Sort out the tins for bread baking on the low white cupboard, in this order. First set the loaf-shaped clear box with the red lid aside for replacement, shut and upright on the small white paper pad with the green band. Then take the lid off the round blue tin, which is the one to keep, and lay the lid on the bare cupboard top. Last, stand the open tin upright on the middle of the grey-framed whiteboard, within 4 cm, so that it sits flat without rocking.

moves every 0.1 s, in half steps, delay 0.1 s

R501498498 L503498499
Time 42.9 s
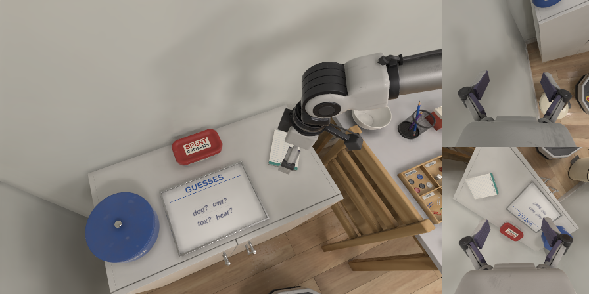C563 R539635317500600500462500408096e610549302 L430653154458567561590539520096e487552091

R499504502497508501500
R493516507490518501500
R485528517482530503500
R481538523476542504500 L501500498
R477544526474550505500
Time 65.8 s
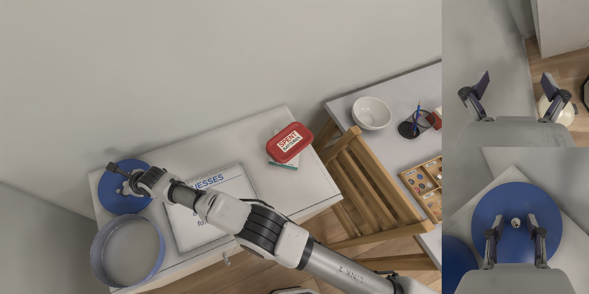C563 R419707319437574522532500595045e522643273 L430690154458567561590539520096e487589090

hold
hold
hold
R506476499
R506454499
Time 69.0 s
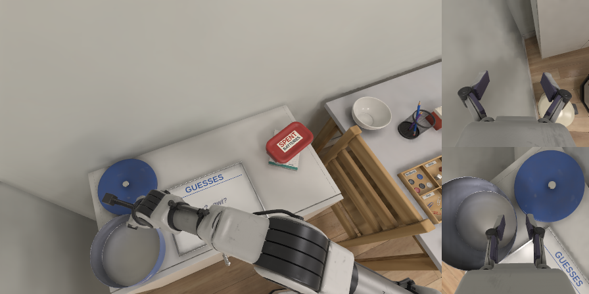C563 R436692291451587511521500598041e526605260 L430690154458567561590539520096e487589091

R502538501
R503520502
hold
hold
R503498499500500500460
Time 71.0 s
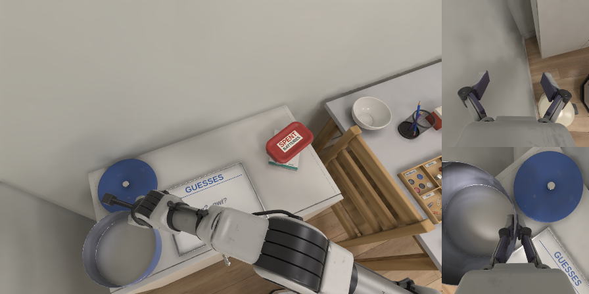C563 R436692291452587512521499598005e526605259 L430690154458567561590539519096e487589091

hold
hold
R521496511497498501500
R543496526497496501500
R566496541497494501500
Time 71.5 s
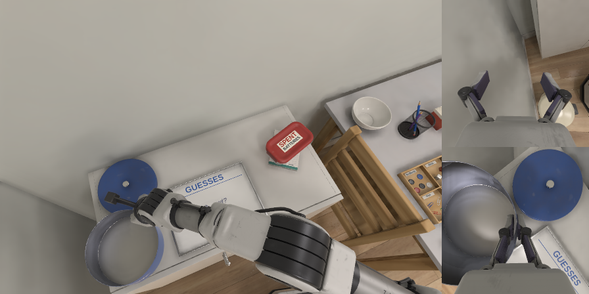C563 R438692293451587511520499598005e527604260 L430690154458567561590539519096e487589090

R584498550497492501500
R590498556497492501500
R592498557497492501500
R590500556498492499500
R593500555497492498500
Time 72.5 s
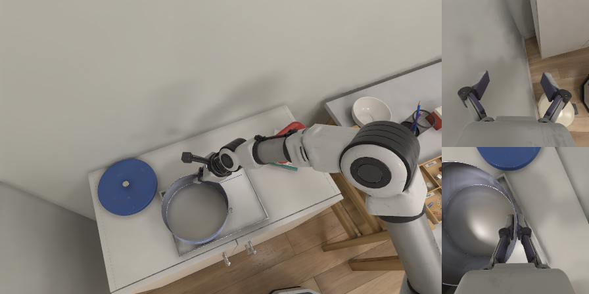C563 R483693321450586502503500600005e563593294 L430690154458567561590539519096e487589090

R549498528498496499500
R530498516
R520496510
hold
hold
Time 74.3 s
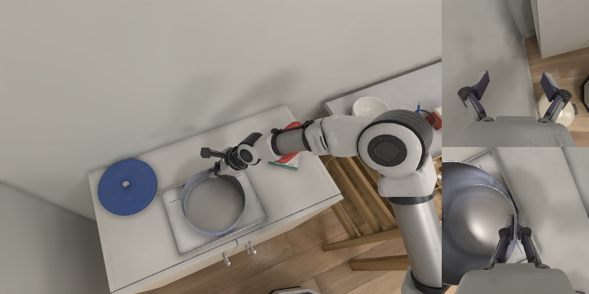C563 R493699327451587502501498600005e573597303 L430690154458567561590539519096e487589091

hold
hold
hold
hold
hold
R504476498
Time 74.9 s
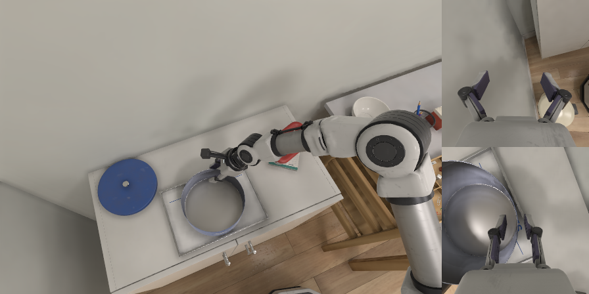C563 R494699327451587502501498600035e573598303 L430690154458567561590539519096e487589091

R504450498
R506426499
R508410498
R515404498
R520410498
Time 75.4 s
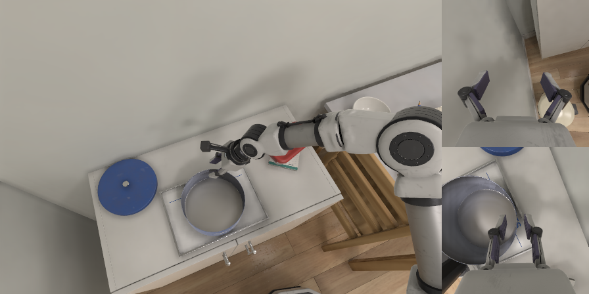C563 R494685327451587502501498600035e580591301 L430690154458567561590539519096e487589091

R517430499
R513454498
R506476499
hold
hold
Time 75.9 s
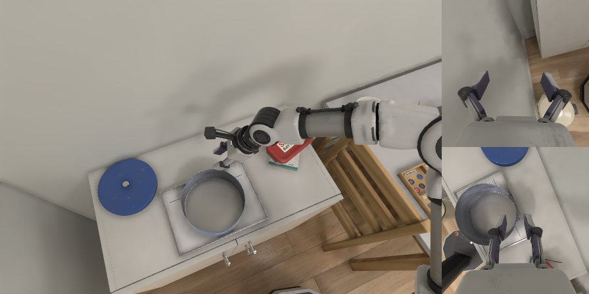C563 R498670327451587502501498600035e589585299 L430690154458567561590539519096e487589091

hold
hold
hold
hold
hold
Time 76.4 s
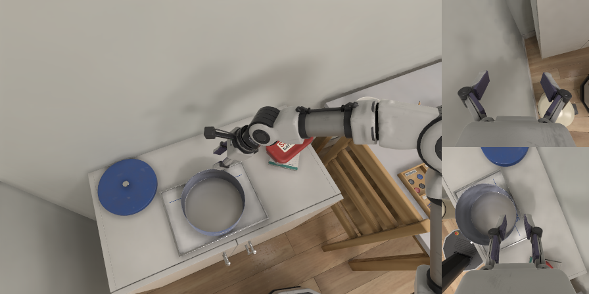C563 R497670327451587502501498600035e589585298 L430690154458567561590539519096e487589091

hold
hold
hold
hold
hold
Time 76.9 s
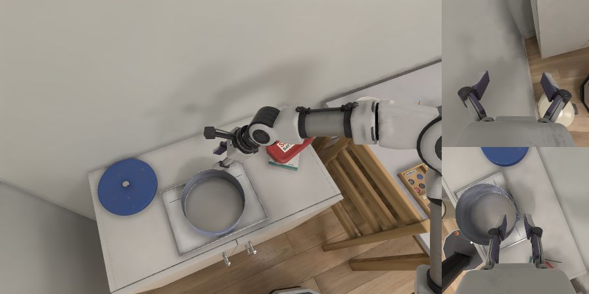C563 R497670327451587502501498600035e589585298 L430690154458567561590539519096e487589091

done
